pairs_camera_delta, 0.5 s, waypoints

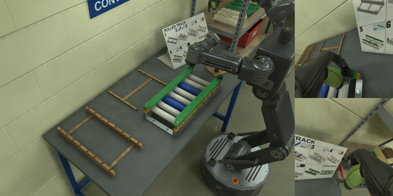R 439 -590 1759, 0 72 70, -19 -68 71, 34, tips 15 13 124, 15 81 126, 6 44 74, -10 40 66, -21 39 60. L 300 -235 1709, -1 71 70, 100 6 -5, 25, tips 15 -26 124, 24 -66 125, 6 -65 125, -10 -43 56, -22 -42 51. Base. Camera 1156, 0 -72 -70

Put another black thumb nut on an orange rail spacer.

R: position x=+0 y=+0 z=+0 rotation rx=+0.0 ry=-0.2 rz=-0.1 grip=+1 thumb thumb_x=+0 thumb_y=+0 thumb_z=+0 index index_x=+0 index_y=+0 index_z=+0 middle middle_x=+0 middle_y=+0 middle_z=-1 ring ring_x=+0 ring_y=+0 ring_z=-1 little little_x=+0 little_y=+0 little_z=+0 | L: position x=+0 y=+0 z=+0 rotation rx=+0.0 ry=+35.9 rz=+34.3 grip=-15 thumb thumb_x=+2 thumb_y=-17 thumb_z=-5 index index_x=-2 index_y=+11 index_z=-3 middle middle_x=+1 middle_y=+6 middle_z=-2 ring ring_x=+0 ring_y=+0 ring_z=+0 little little_x=+1 little_y=+1 little_z=+0 | base forward=+0 left=+0 turn_left=+0.0
